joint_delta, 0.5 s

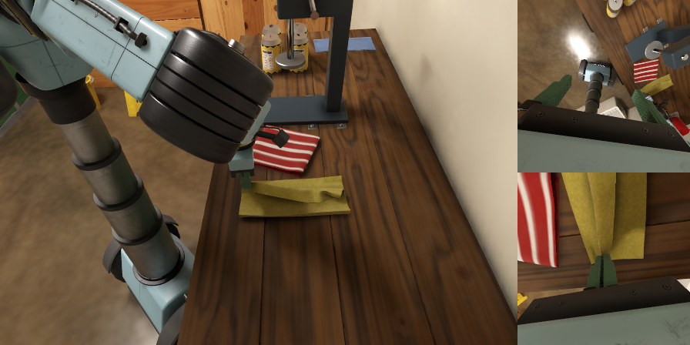R joints 13 87 -62 133 51 -58 95, 202 -370 942, 1 0 -100, -63 -78 -1, 3. L joints 123 10 -96 78 -58 97 -111, 422 -1 1375, 0 0 -100, 0 -100 0, 110. Torso joints 459. Camera -87 -791 1484, 43 55 -71, 74 -67 -7

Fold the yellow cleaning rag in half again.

R486477489487468503523503
